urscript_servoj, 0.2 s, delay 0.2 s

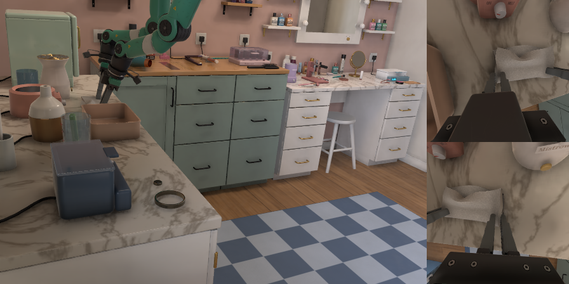R joints 55 -9 92 -160 82 -46, 193 -333 919, 29 18 -94, -18 -96 -24, 11. L joints -65 19 55 -11 -51 61, 220 -182 919, 29 -29 -91, -18 -95 24, 10. Torso joints 600. Base. Camera 602 1260 1349, -49 -80 -35, -86 50 7
servoj([0.9659, -0.1558, 1.5971, -2.7916, 1.4318, -0.7977]) # right
rq_move(221) # right
servoj([-1.1265, 0.3288, 0.9551, -0.1838, -0.8923, 1.0725]) # left
rq_move(222) # left
set_torso([0.600])
set_base([0.000, 0.000, 0.0000])

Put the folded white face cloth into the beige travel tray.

servoj([0.9579, -0.1527, 1.6148, -2.7976, 1.4615, -0.7784]) # right
rq_move(238) # right
servoj([-1.1355, 0.2970, 1.0139, -0.2077, -0.8976, 1.0930]) # left
rq_move(255) # left
set_base([0.000, 0.000, -0.0001])
